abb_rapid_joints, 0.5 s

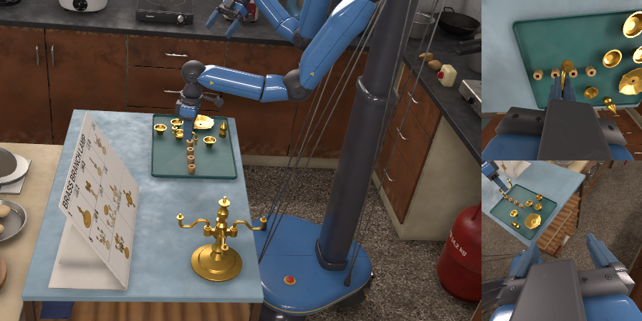R joints 50 0 117 52 -109 -71, 417 -363 264, 55 50 -67, 67 -74 0, 94. L joints -9 17 80 0 -96 -5, 536 145 104, 1 -1 -100, -24 -97 1, 7. Torso joints 842. Base. Camera 640 1757 1126, -15 -81 -56, -99 10 12
T_ROB_R: MoveAbsJ [50.5,-0.4,117.0,52.1,-109.2,-71.1], vmax, fine, tool0;
T_ROB_R: g_MoveTo 94.0;
T_ROB_L: MoveAbsJ [-8.6,16.6,79.7,0.4,-95.7,-5.5], vmax, fine, tool0;
T_ROB_L: g_MoveTo 7.5;
Set_torso [842.3];
Set_base [0.0,0.0,0.0];

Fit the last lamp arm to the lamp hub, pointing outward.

T_ROB_R: MoveAbsJ [50.4,-0.4,117.1,52.0,-109.1,-71.1], vmax, fine, tool0;
T_ROB_L: MoveAbsJ [9.5,13.0,90.0,1.2,-102.2,-48.8], vmax, fine, tool0;
T_ROB_L: g_MoveTo 5.0;
Set_base [0.2,0.1,0.0];
